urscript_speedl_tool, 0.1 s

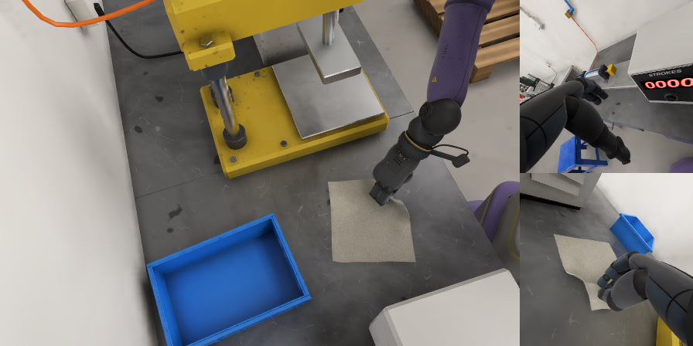R 181 835 366, -2 100 -1, -81 -2 -59, 0, tips 18 36 103, 26 51 106, 7 51 106. L 462 618 56, 0 100 0, 48 0 88, 83, tips 17 11 104, 26 -92 107, 7 -92 107. Camera 868, -10 89 45, 99 11 0

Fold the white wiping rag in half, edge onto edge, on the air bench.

speedl(in_tool([-0.033, 0.046, -0.072, 0.04, -0.03, 0.61]), a=5) # right
rq_move(255) # right
set_thumb([0.000, -0.020, 0.016]) # right
set_index([0.000, 0.015, 0.015]) # right
set_middle([0.000, 0.010, 0.008]) # right
speedl(in_tool([0.000, 0.000, 0.000, 0.00, 0.00, 0.00]), a=5) # left
rq_move(0) # left
set_thumb([0.000, 0.000, 0.000]) # left
set_index([0.000, 0.000, 0.000]) # left
set_middle([0.000, 0.000, 0.000]) # left
